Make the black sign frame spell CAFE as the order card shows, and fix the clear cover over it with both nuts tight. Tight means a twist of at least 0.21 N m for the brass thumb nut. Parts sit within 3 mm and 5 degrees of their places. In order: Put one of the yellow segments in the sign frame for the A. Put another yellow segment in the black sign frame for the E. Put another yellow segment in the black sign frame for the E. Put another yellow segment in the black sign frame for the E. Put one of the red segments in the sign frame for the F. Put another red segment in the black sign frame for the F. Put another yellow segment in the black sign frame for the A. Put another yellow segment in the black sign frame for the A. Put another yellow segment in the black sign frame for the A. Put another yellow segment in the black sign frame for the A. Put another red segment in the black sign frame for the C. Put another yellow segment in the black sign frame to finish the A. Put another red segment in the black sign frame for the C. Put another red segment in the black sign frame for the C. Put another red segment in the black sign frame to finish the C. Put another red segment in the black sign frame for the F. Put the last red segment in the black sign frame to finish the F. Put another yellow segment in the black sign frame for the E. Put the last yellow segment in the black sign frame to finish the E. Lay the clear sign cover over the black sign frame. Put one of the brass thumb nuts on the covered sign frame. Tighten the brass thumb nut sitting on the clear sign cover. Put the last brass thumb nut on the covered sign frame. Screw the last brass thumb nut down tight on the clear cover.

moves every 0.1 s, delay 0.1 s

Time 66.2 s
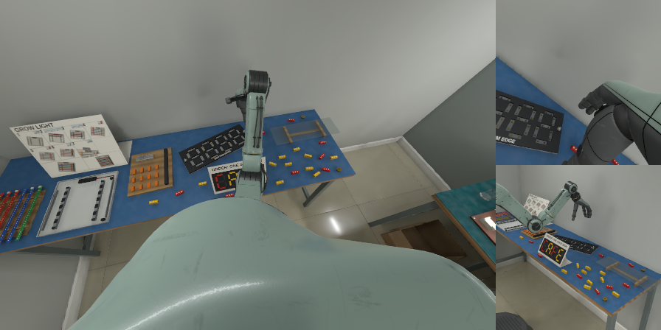C559 R493636411500600500474500597115t519487648i527625649m505626650r484626645e501637319

hold
Rm500498500
Ri497500500m500477498r500488501
Ri495500500m501448482r500451492
Ri493500499m502437455r502430465
Rm502455450r503442438
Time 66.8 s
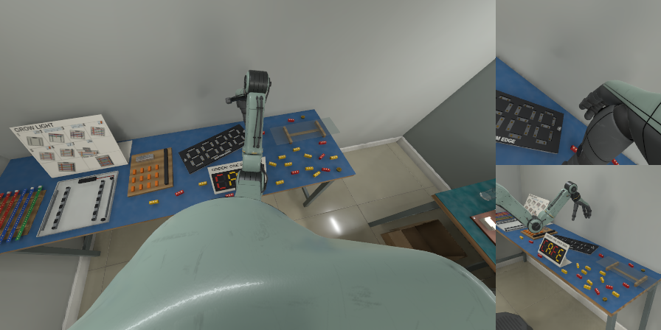C559 R493636411500600500475500597105t519487648i524625649m505597645r484605646e501637319

Rm502482466r503474446
hold
Rm500499493
Rm500499494r500500498
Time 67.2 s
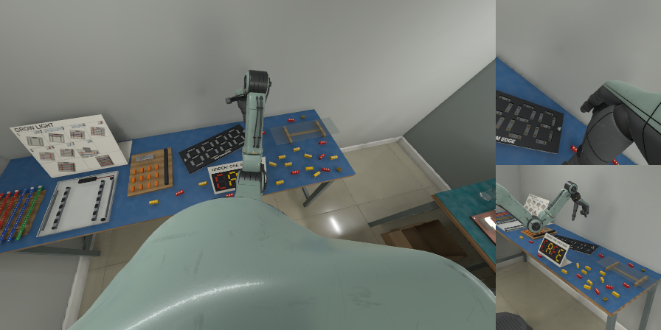C559 R493636411500600500475500597081t520487647i520621650m508553595r486548582e501637319

R500503500
R500509500e500509500
R500517500e500518500
R500523500e500522499
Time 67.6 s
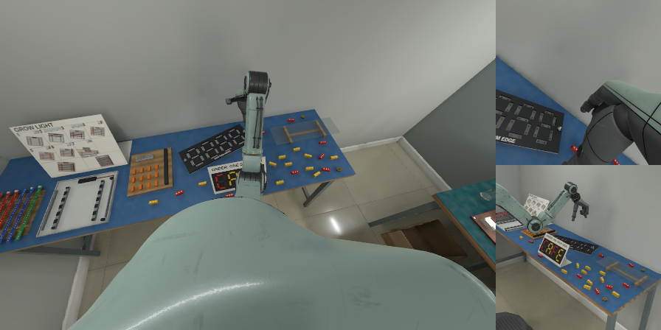C559 R493637411500600500474500597081t520487647i520621650m508552589r486548580e501638319

R500525500e500522498
R500523500e500521498
R500519500e500519500
R500516500e500518501
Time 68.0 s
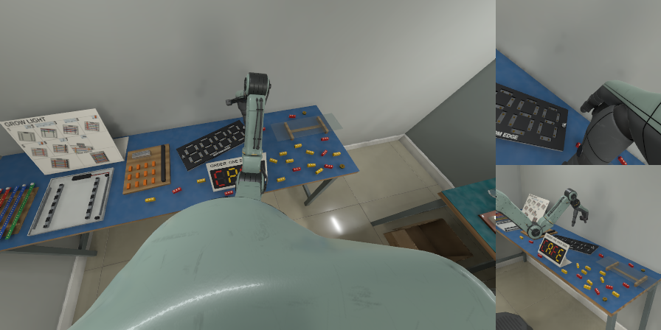C559 R493639411500600500475500597081t520487647i520621650m508552589r486548580e501638318

R500511500e500516504
hold
hold
hold
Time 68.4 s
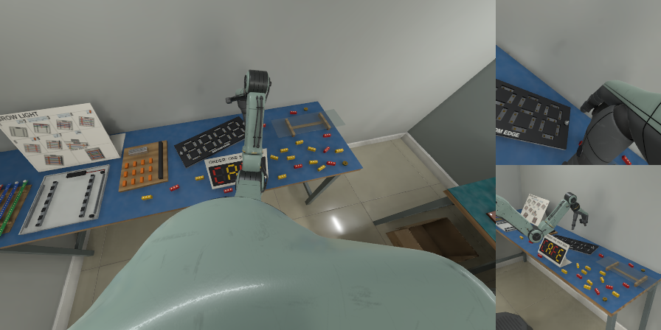C559 R493636411500600500475500597081t520487647i520621650m508552589r486548580e501636319

hold
hold
R507501498t500502501i500498500
R516501495t500506501i500495500
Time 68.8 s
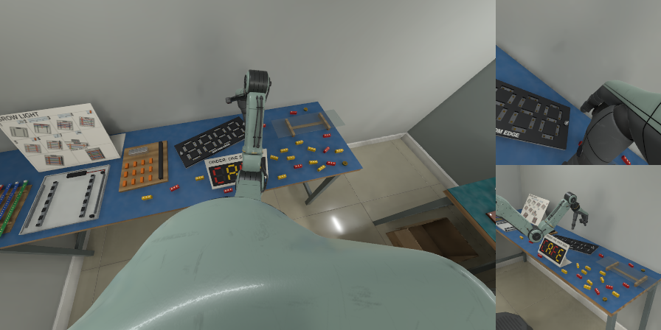C559 R493636411500600500475500597081t520487647i520621650m508552589r486548580e501637320

R526502492500501500500t500509501i500493500
R534503490t500511501i500495499
R540503489t500509500
R543502488500501500500t500506499i500495499
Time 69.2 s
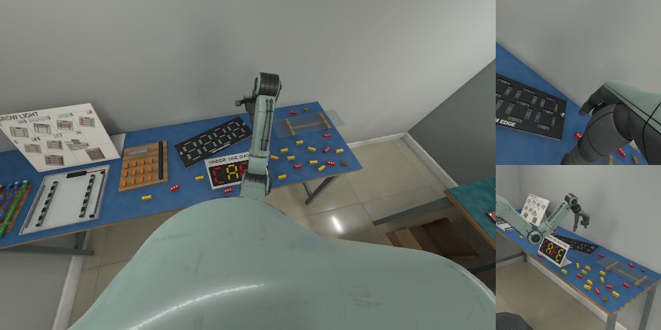C559 R504637407500600500475500597066t520496650i520610651m508552589r486548580e506638317

R545502488t500504498i500493499
R545503487500501500500t500507500i500491500
R544504487499501500500t500509500i500490500
R543505487499501500500t500511500i500490500
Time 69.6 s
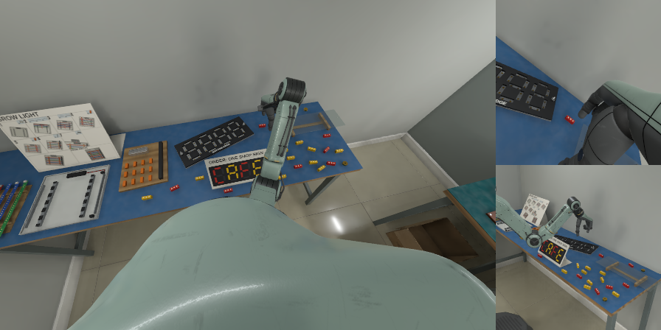C559 R524638402500600501477499597054t520505649i520602650m508552589r486548580e516639313

R543508487t500511500i500489500
R542513486500501500500t500510500i500489500
R538520487500502499500t500510500i500489500
R533527487t500510500i500495500
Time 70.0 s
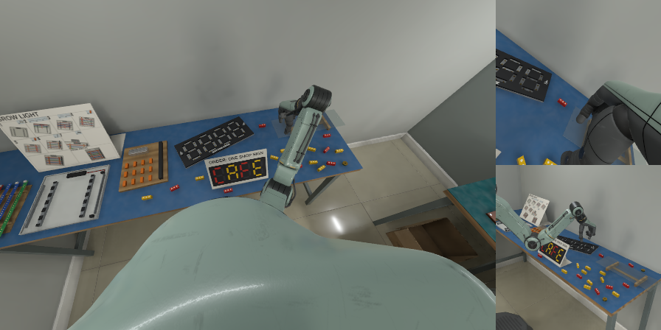C559 R545643395500600500478500598031t520519649i520587650m508552589r486548580e526641307

R527534487500501500500t500510500i500495500
R521538488500501500500t500500499i500496499
R515541490t500503499i501491499m500500498r500501497
R510541491500501499500t500502500i500499500m500501500r500501500
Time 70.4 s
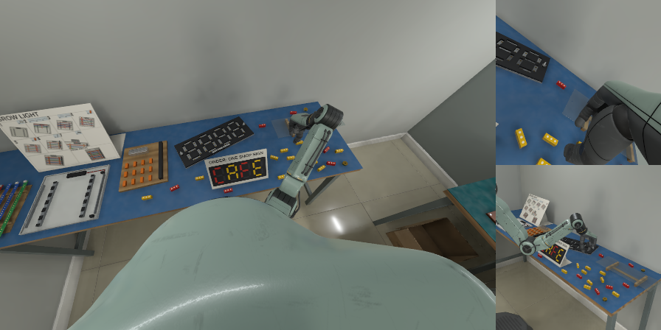C559 R557659390500600500480500598020t520527648i520580650m508552589r486548580e527646298

R505538492r500500501
R502534494t500499500
R501528496501501500500t500502499i500497499r500500499
R501522496t500502500i500501500r501500500
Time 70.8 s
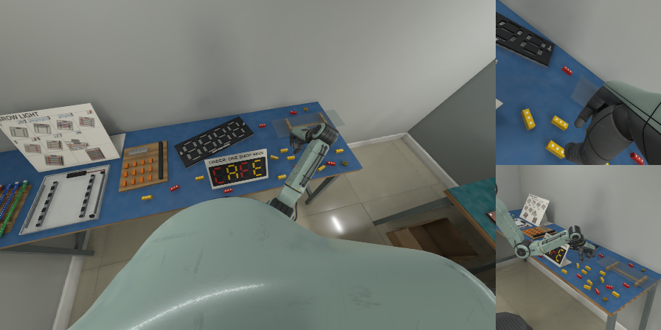C559 R559675386500600500481500598018t520529648i520580650m508553589r486548580e524650292

R500516497500501499500
R500512498r500500501
R500506499
hold
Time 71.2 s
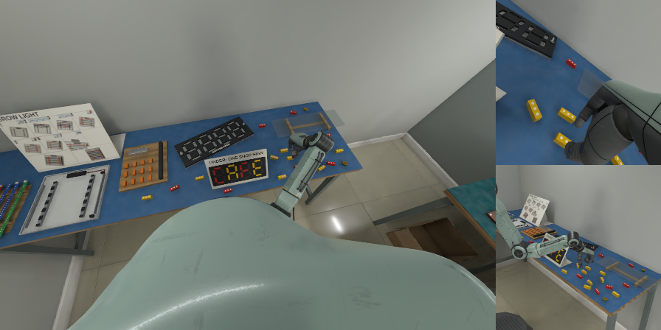C559 R559682385500600500482500598016t520532648i521580650m508553589r487549580e522651290

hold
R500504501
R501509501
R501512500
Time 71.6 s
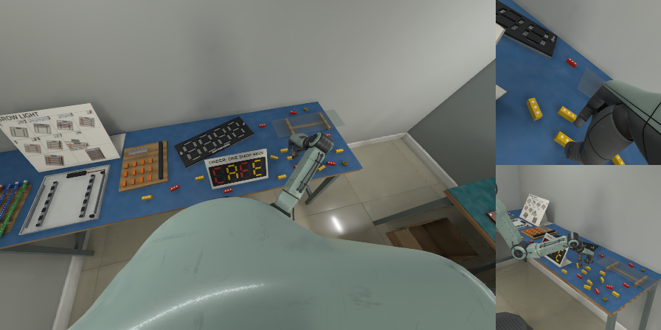C559 R559683385500600500482500598016t520532648i521580650m508553589r487549580e522651290

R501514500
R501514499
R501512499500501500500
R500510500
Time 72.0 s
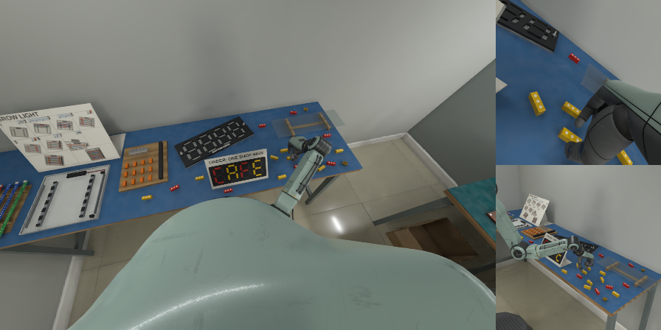C559 R560689385500600500482500598016t520532648i521580650m508553589r487549580e522652289

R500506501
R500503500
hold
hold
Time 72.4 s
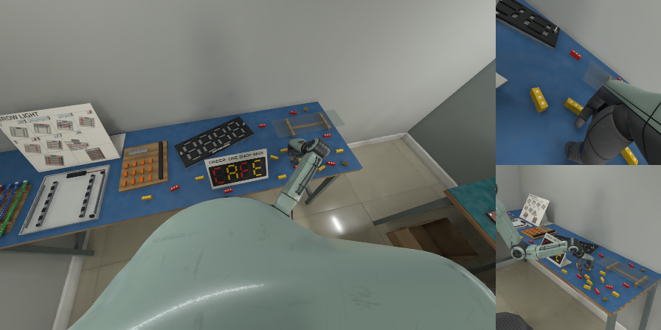C559 R560692385500600500483500598016t520532648i521580650m508553589r487549580e521652288

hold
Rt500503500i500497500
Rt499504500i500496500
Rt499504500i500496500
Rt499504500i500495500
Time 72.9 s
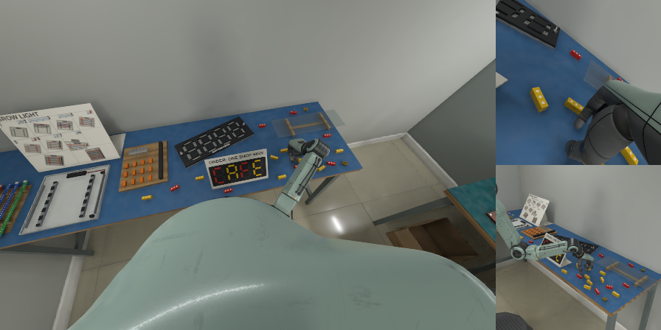C559 R560692385500600500483500598011t519535648i521577650m508553589r487549580e521652288

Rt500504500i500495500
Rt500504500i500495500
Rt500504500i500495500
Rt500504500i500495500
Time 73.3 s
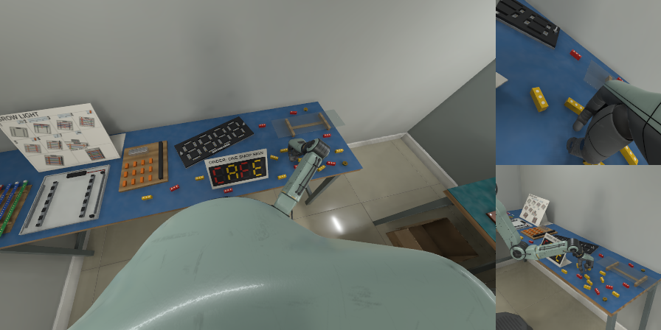C559 R560692385500600500483500598004t519539648i521572650m508553589r487549580e521652288

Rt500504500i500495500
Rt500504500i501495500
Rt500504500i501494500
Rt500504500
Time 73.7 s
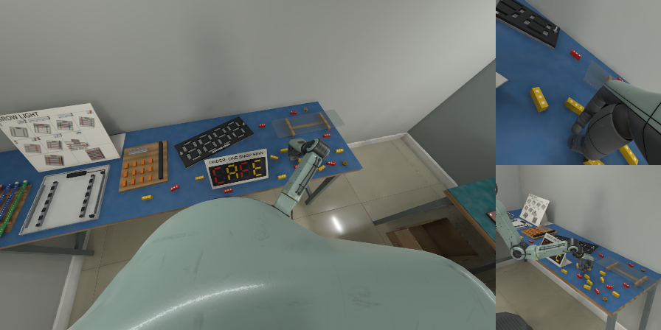C559 R560692385500600500483500598000t519544649i522566651m508553589r487549580e521652288

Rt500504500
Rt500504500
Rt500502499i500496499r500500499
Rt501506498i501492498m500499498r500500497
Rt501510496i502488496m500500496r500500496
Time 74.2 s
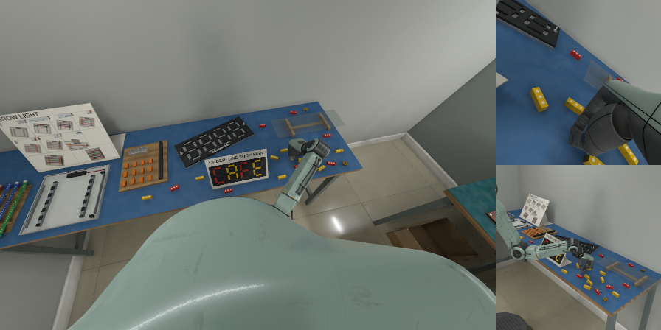C559 R560692385500600500483500598000t519547649i522563651m508553589r487549580e521652288

R500497500t501508497i501492497m500500497r500500498
R500492500501499500500t500499499i499504500m500500501r500500501
R499487501t500490500i498514501m500500503r500500503
R498482504501499500500t500487500i497520501m500500503
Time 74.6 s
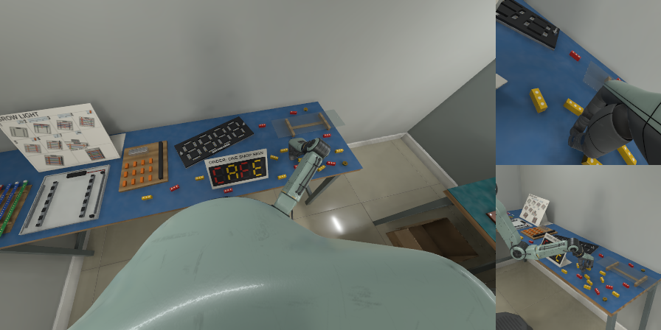C559 R560690385500600501482499598000t519544648i523560650m508553587r487549578e522652289

R495483510502499501500i498517500m500500502
R490489515i499509499
R488495518501499500500
R488499519502499500500
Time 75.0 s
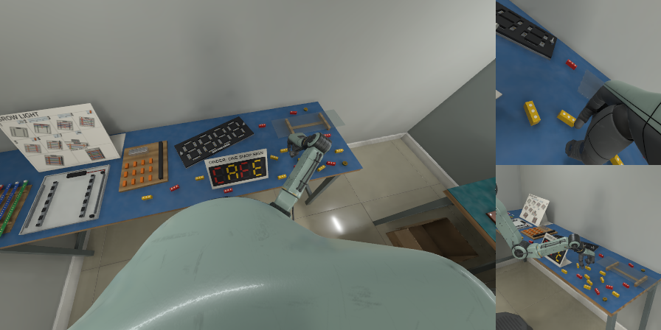C559 R557683391500600503481497598014t519533649i520579650m508553590r487549579e522650293

R489505517502499501500
R491511514
R494514509502499500500
R497514504
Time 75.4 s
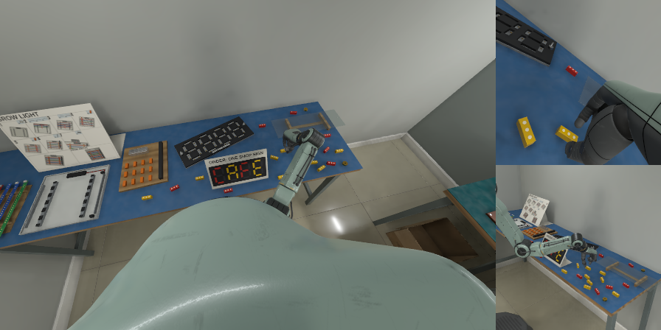C559 R552687398499600504479495598015t519532649i520580650m508553590r487549579e521649295

R499512501
R500509500501499500500
R501506499
hold
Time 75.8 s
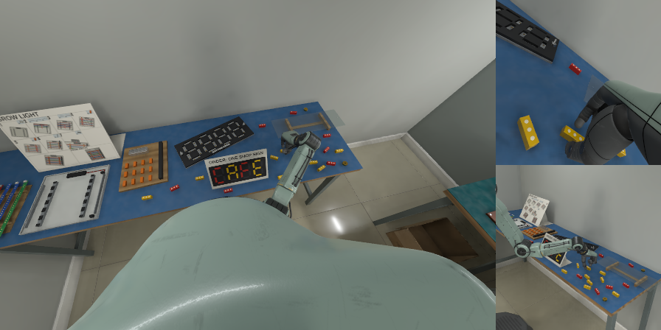C559 R552692399499600506478494597015t519532649i520580650m508553590r487549579e521650294

R500500500
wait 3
R500501500
hold
R500501500
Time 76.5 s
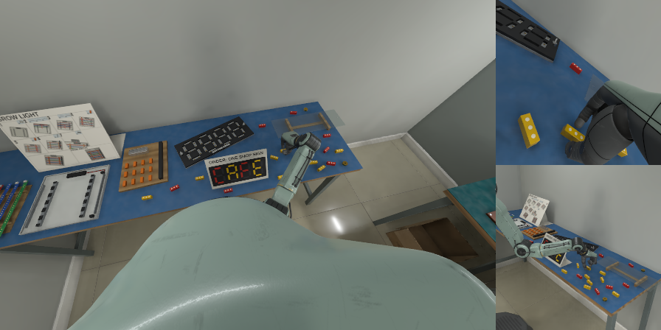C559 R552692399499600506478494597015t519532649i520580650m508553590r487549579e521650294

R500501500
R500501500
R500501499
R500501499
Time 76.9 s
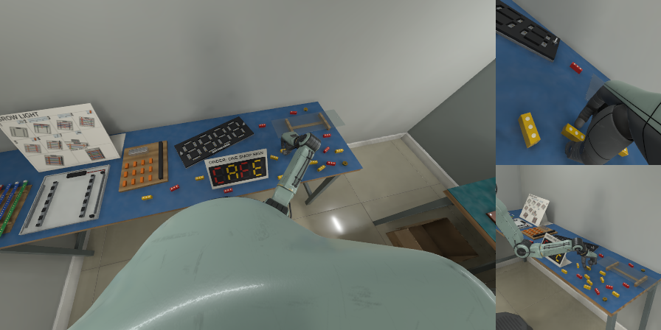C559 R552693399499600506478494597015t519532649i520580650m508553590r487549579e521650294

R500501500
hold
R500500500
Rt500501500
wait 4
R499499500
hold
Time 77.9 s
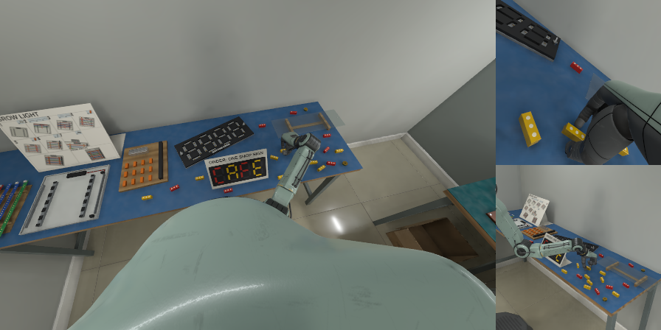C559 R552693398499600506478494597014t519533649i520580650m508553590r487549579e521650294

hold
R500499500
hold
hold
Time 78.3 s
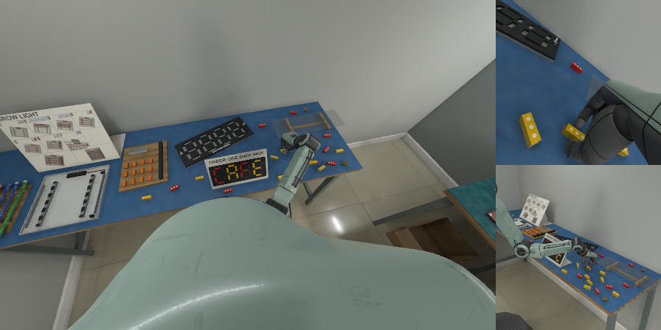C559 R552692398499600506478494597014t519533649i520580650m508553590r487549579e520650294

Rt500502500
Rt500505500i500497500
hold
Rt500504500i500496500
Rt500504500i500496500
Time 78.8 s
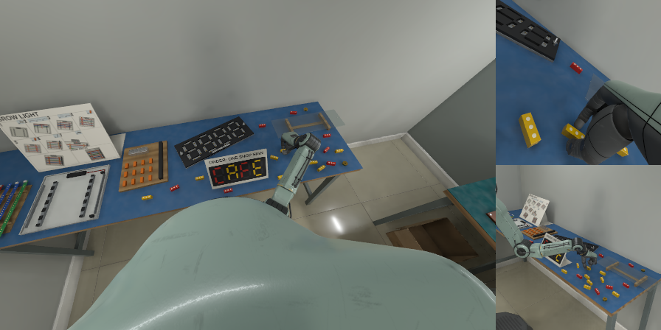C559 R552692398499600506478494597009t520537649i521577650m508553590r487549579e521650294

Rt500504500i500496500
Rt500504500i501496500
Rt500504500i501496500
Rt500504500i500498500
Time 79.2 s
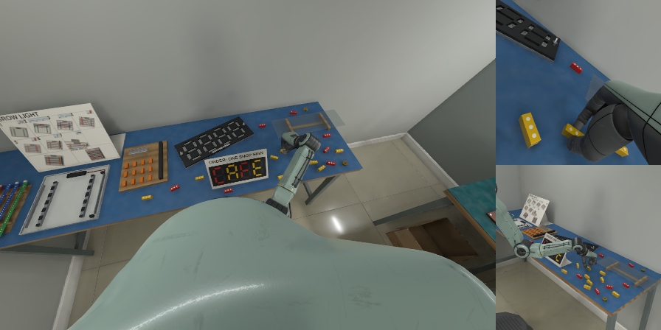C559 R552692398499600506478494597002t520542649i521573650m508553590r487549579e521650294

Rt500502499i500498499m500500499
Rt500504498i500496498m500500496r500500497
hold
Rt501506499i501495499m500500496r500500496
R500500500m500500496r500500497
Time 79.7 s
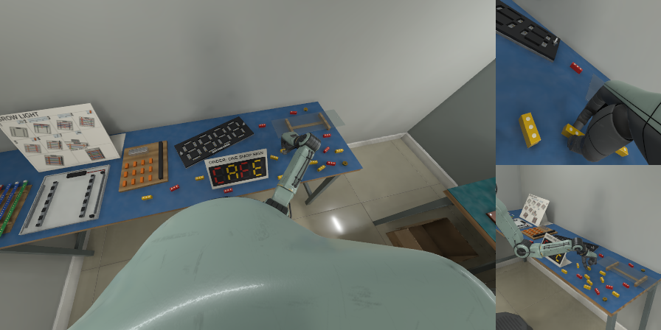C559 R552692398499600506478494597001t519542648i521572649m508553586r487549577e521650294

Rm500500496r500500497
R500499500m500500496r500501497
R500492500
R499483501
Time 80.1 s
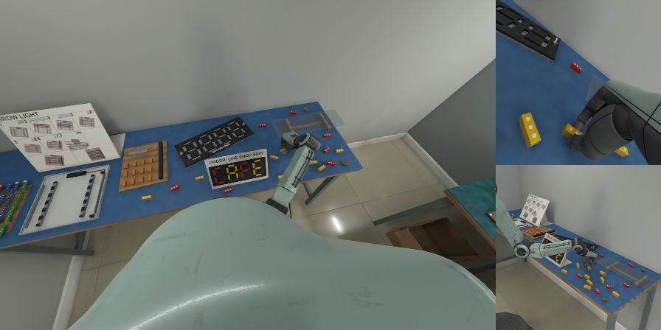C559 R552692398499600506478494597000t520543649i522572650m508553582r487549573e521650294

R496473504
R491466508
R482468516500498500500
R472475524500497500500
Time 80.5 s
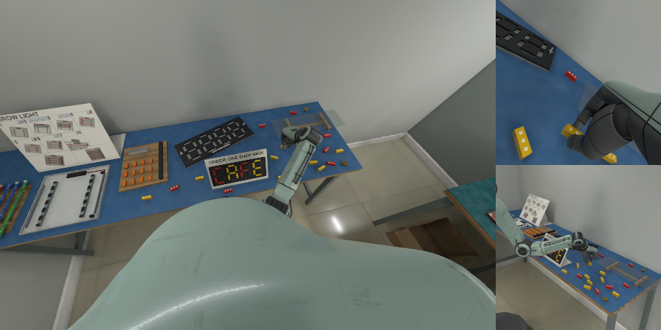C559 R550681400499600507478493597000t520543649i522572650m508553580r487550572e521648297

R465484530500496500500
R461492530499496500500
R459495525500496500500
R456497519501495500500
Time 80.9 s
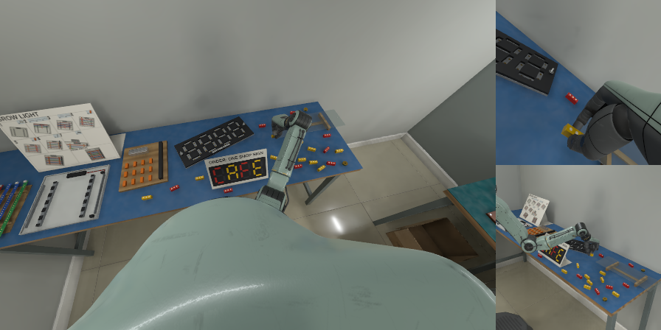C559 R533673414499600505472495596000t520543649i522572650m508553580r487550572e516643308

R453499513500496501500
R452499508500496500500
R451500502501496500500
R450501497501496500500
